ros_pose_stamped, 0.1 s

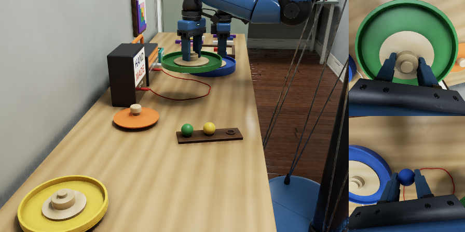R 394 92 129, 0 0 -100, -68 73 0, 34. L 354 313 173, -1 0 -100, -6 100 0, 47. Base. Camera -404 1141 495, 64 -63 -44, -70 -71 -1
right_pose: {position: {x: 0.3943, y: 0.0922, z: 0.1287}, orientation: {x: 0.367, y: -0.930, z: 0.000, w: 0.000}}
right_gripper: {position: 0.0340}
left_pose: {position: {x: 0.3542, y: 0.3129, z: 0.1728}, orientation: {x: 0.028, y: -1.000, z: 0.000, w: 0.003}}
left_gripper: {position: 0.0467}
base: {forward: 0.0000, left: 0.0000, turn_left: 0.000}

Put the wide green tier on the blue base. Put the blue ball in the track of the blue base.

right_pose: {position: {x: 0.3923, y: 0.0930, z: 0.1296}, orientation: {x: 0.367, y: -0.930, z: 0.002, w: -0.001}}
right_gripper: {position: 0.0243}
left_pose: {position: {x: 0.3521, y: 0.3137, z: 0.1741}, orientation: {x: 0.029, y: -1.000, z: 0.000, w: 0.001}}
left_gripper: {position: 0.0360}
base: {forward: 0.0094, left: -0.0346, turn_left: -0.100}
